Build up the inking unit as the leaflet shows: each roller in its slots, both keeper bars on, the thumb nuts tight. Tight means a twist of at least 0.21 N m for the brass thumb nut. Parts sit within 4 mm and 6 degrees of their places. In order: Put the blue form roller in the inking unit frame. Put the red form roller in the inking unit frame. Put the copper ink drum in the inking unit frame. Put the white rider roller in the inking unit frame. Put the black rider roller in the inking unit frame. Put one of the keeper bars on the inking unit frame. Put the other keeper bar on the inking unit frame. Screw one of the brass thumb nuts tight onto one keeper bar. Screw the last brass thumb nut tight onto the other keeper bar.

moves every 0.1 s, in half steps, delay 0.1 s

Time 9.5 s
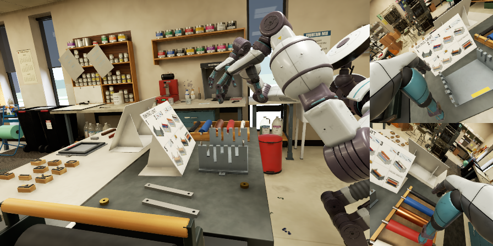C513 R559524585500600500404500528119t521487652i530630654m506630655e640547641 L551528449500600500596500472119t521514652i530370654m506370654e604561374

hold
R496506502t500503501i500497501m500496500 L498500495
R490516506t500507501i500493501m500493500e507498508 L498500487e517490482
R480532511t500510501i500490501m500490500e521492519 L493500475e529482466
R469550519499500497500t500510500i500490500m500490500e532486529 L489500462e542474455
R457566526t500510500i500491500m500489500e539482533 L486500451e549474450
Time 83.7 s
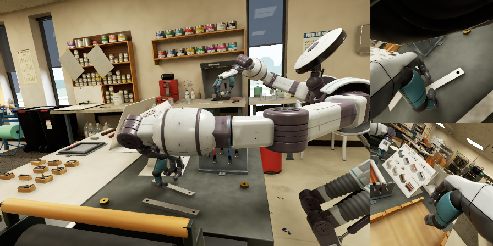C513 R559538592476597492407475472035t521530653i530586654m506586654e674530680 L480600429501600500436500423018t524469634i526415636m509446593e567545393

L503526499i500505500
L502514501i501505500
L499504502t500498500i501505500
Li500505500
Lt500500499i500505500
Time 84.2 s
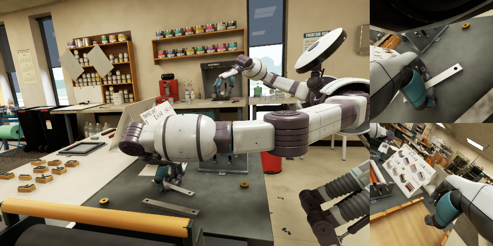C513 R560538592476597492407475472035t521530653i530586654m506586654e674530680 L480605429500600500436500423009t524463634i527423635m509446593e567548392

Lt501498498i501503498m500500499
Lt501493496i501507496m500500496
Lt501488495i502510495
Li502509496m500500496
Lt501488496i502511495m500500496
Li502512495m500500496
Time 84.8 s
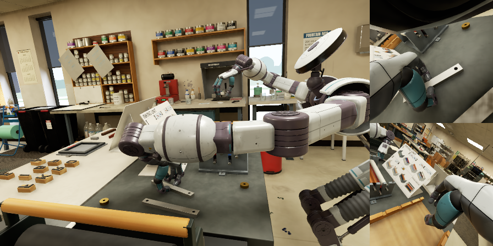C513 R560538591476597492407475472035t521530653i530586654m506586654e674530680 L480605429500600500436500423007t524462632i527425635m509446589e567548392

Lm500500496
Lm500500496
L500500500
L500492500m500500496
L500482500
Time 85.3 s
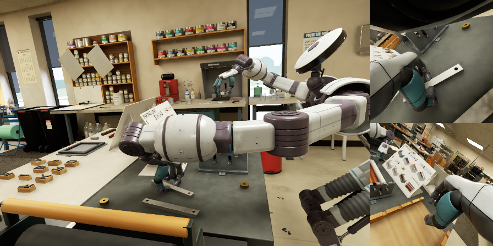C513 R560538591476597492407475472035t521530653i530586654m506586654e674530680 L480605429500600500436500423006t524462633i527425635m509446582e567548392

L503460499
L510442499500498500500m500498499
L532424495500496500500e523470467
L553416491501494498500e547470446
L567410487501492498500e556472438
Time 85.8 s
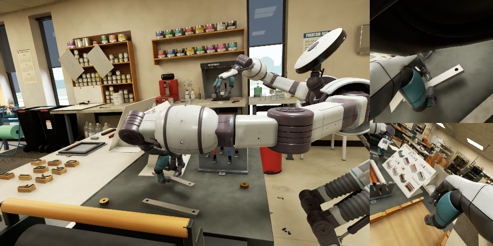C513 R559538592476597492407475472035t521530653i530586654m506586654e674530680 L484591429500600499437499422007t524462633i527425635m509444579e572542386

L572412490501490498500e558478439
L575414506503490499500e555480444
L577422523504490498500
L576436548504490498500
L572456568502490497500
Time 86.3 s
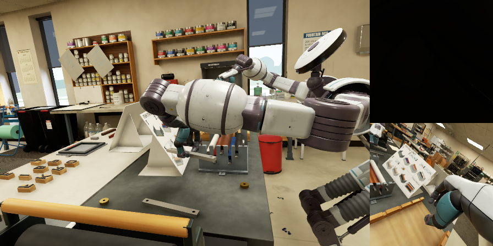C513 R560538591476597492407475472035t521530653i530586654m506586654e674530680 L502571429499600500444500417007t524462633i527425635m509444579e584538374

L563476588502490497500e520496486
L557488599502490497500e512496491
L552496603504490498500e504498498
R500500500 L550500607504490498500e495498504
L550500607503492499500e492498507
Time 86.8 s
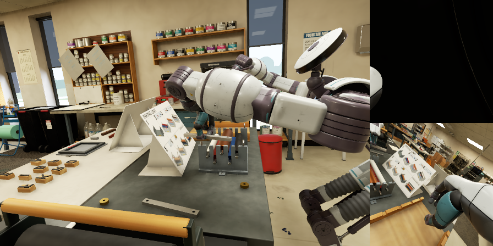C513 R560538592476597492407475472035t521530653i530586654m506586654e674530680 L519565454500600500452500412007t524462633i527425635m509444579e588537370

L552498608503492499500e491496508
L551498605505492498500e486496513
L550498607505492498500e480492519
L549498608503490499500e475490525
L549498608503490499500e473486528
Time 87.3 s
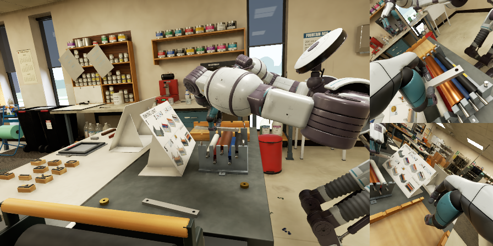C513 R560538591476597492407475472035t521530653i530586654m506586654e674530680 L531564479501600501458501409007t524462633i527425635m509444579e585536373

L547500607503492499500e469490531
L548500606503492499500e465488538
L550500607504492500500e466484540
L550502607504490500500e466480543
L546502597503490499500e466484543
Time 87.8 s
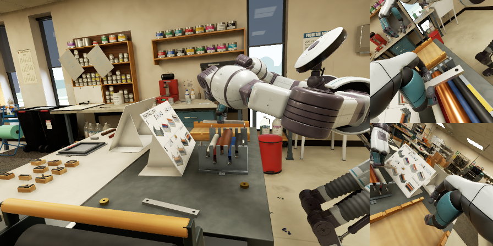C513 R560538591476597493407475472035t521530653i530586654m506586654e673530680 L545564509501600502467502406007t524462633i527425635m509444579e574530385

L539504584503492499500e469484542
L527514554
L513522526503496499500
L501518507
hold
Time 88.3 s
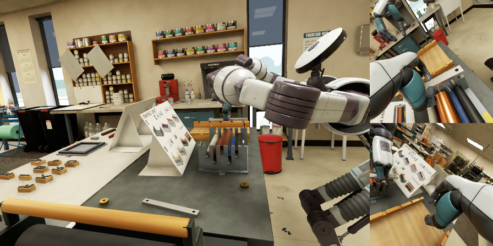C513 R560538592476597492407475472035t521530653i530586654m506586654e674529680 L552567524501600502472503404007t524462633i527425635m509444579e570529391

L500500500
hold
hold
Lt503488496i502512493
L500502500503498499500
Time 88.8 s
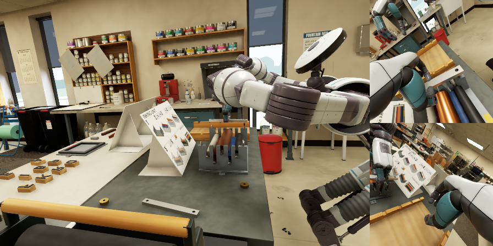C513 R560538592476597492407475472035t521530653i530586654m506586654e674529680 L552568524501600503472503404007t524462633i527425635m509444579e570529391

L498504499506492497500
L497506498505492496500
L499510497
L500512500500498500500
L499512502
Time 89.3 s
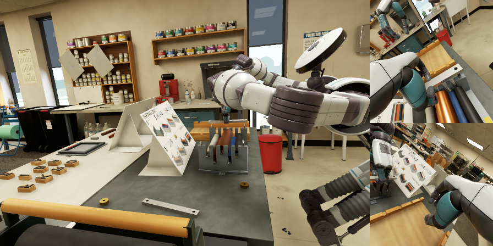C513 R560538591476597492407475472035t521530653i530586654m506586654e674529680 L552570524503600506476506403007t525462633i527426635m509444579e571531389

L500510500
L500510500
L500512500
L500516500
L500500500
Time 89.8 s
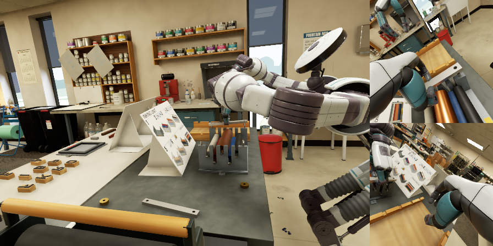C513 R560538591476597492407475472035t521530653i530586654m506586654e674529680 L552571524502600506477506403008t525463633i527425635m509444579e571532389

Lt501490497
hold
hold
L500498500
hold
L497500501500502500500
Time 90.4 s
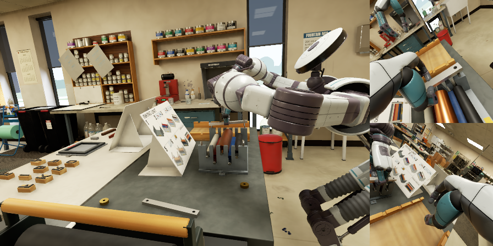C513 R560538591476597492407475472035t521530653i530586654m506586654e674529680 L552571524503600506477506403007t525462633i527426635m509444579e571532389

L497500501500508500500
L497500501500510500500
L500500500
L501500498500502500500
L503500499
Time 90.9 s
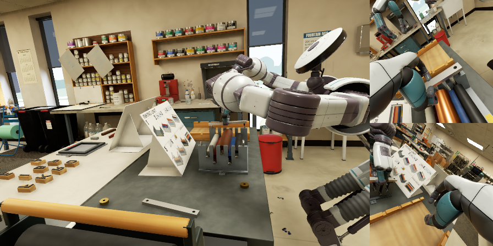C513 R560538592476597492407475472035t521530653i530586654m506586654e674529680 L551571525503600506472506404007t525462633i527426635m509444579e570533390

hold
L501500503
hold
L497500501
hold
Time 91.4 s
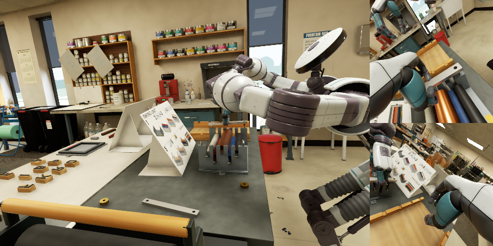C513 R560538591476597492407475472035t521530653i530586654m506586654e674529680 L552571525503600506472506404007t525462633i527426635m509444579e570533391

L499502497
L501504498
L500508500
L499510502
L500508500
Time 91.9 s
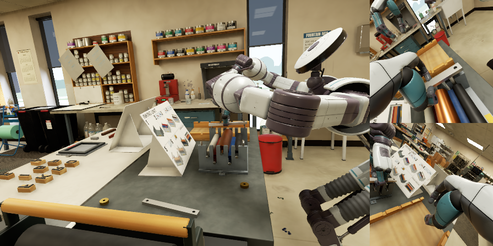C513 R560538591476597492407475472035t521530653i530586654m506586654e674529680 L551573525503600506472506404007t525462633i527426635m509444579e570534390

L499504497
L501502498
hold
L502500501
L501500503
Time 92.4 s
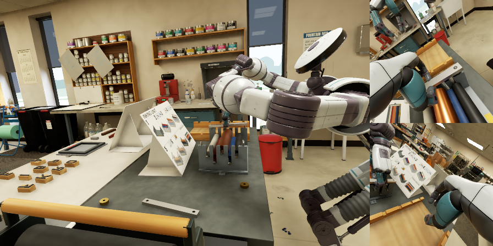C513 R560538591476597492407475472035t521530653i530586654m506586654e674529680 L552574524503600506472506404007t525462633i527426635m509444579e570534390

L499502502
L498506499
L501508498e501498498
L500510500e501496498
L500508500
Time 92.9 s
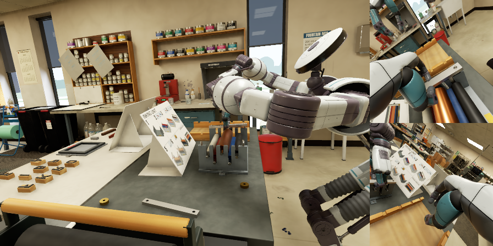C513 R560538591476597492407475472035t521530653i530586654m506586654e674530680 L552576525503600506472506404007t525462633i527426635m509444579e570534390

L500508500
L500506500
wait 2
L499502502t500490497
L497500501t500496499i501505498
Lt500501500i500500501
Li500499500
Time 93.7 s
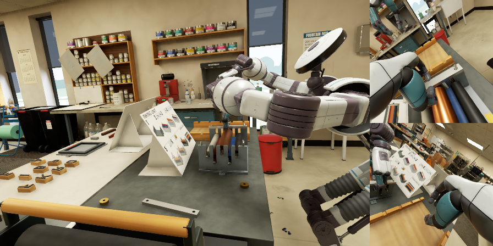C513 R560538591476597492407475472035t521530653i530586654m506586654e674530680 L551576525503600506472506404008t525463633i527425635m509444579e570534390

hold
Lt500501500i500499499
L500490500t500502500i500498500
L499476497t500507502i499493500m500501502
L492462486t500507501i499491500m500501507
L481458469500502500500t499503500i499494500m500500507
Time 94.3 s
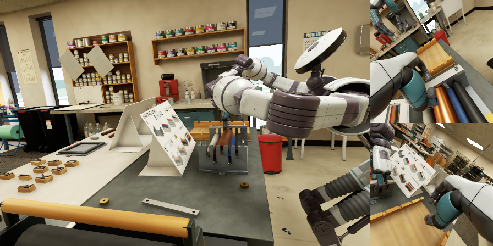C513 R560538591476597492407475472035t521530653i530586654m506586654e674530680 L551574524503600506472506404014t525467634i526421635m509444579e570534390

L465468441499504502500t499499499m500500507e523498472
L452484418m500500506e534506457
L447494403499502502500m500501506e540508454
L445494402499504502500e536514456
L445494402498504503500e531514465
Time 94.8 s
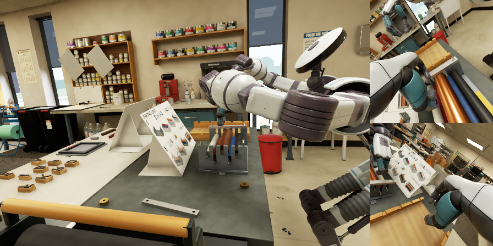C513 R560538591476597492407475472035t521530653i530586654m506586654e674530680 L540567505501600506469506405019t524469633i525415635m509445591e579535379

L446496405498504503500m500500501e531508469
L447496403498504503500e531506469
L445496402498504503500e525506475
L445498402498504503500e521508480
L445504402498504503500e518506485
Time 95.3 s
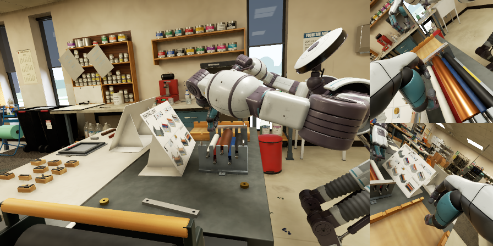C513 R560538591476597492407475472035t521530653i530586654m506586654e674530680 L527566482499600506466505406018t524469633i525415635m509445593e585537373

L445512402496504502500e514506487
L445518402496504502500e510506490
L446524405498504503500e508508493
L446526405498504503500e506508494
L446528405498504503500e501506498
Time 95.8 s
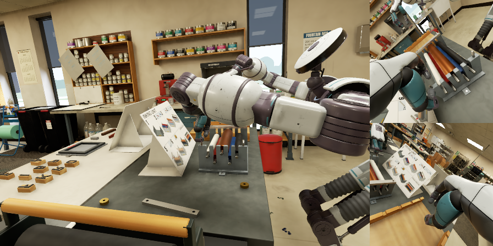C513 R560538591476597492407475472035t521530653i530586654m506586654e674529680 L513569457496600506462505408018t524469633i525415635m509445593e589539369

L446528405496504502500
L445526407495504504500
L447528408497504505500
L447528408e484502512
L446528405498502503500e479498516
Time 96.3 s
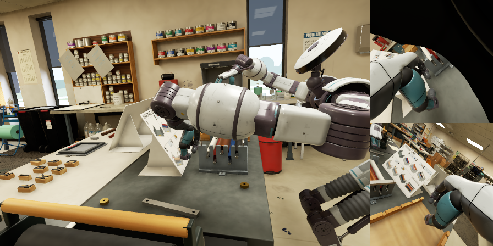C513 R560538591476597492407475472035t521530653i530586654m506586654e674530680 L499576432494600506459503409018t524469633i525415635m509445593e589542369

L445528407495504504500e474496522
L447530408495504504500
L447524415495504504500
L453520425
L466516446496502502500
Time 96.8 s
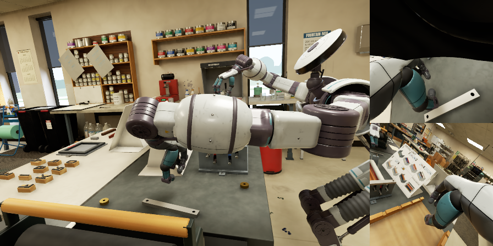C513 R560538591476597492407475472035t521530653i530586654m506586654e673530680 L485583407492599507456502410018t524469633i525415635m509445593e582542375

L480512466
L490504485
hold
L499500502
hold
